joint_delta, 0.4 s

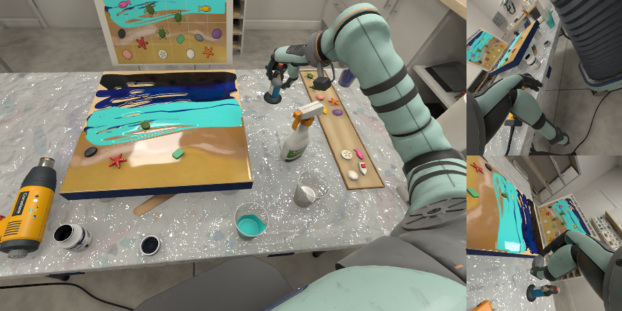R joints 22 56 9 119 91 -95 26, 482 -336 265, 21 -5 -98, 86 48 16, 16, tips 13 19 104, 12 58 105, 6 37 55. L joints -21 68 21 90 139 -99 -53, 271 518 101, -7 -3 -100, -41 91 0, 81, tips 13 16 100, 18 -95 101, 3 -95 102. Torso joints 257. Base. Head -25 50. Camera 117 -32 611, 49 -27 -83, -42 -91 5

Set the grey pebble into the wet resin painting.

R577467353569462450621485t500506499i501495499m500500500 L501499498499499500499500t500500500i500500500 T501 B500500500 E501500
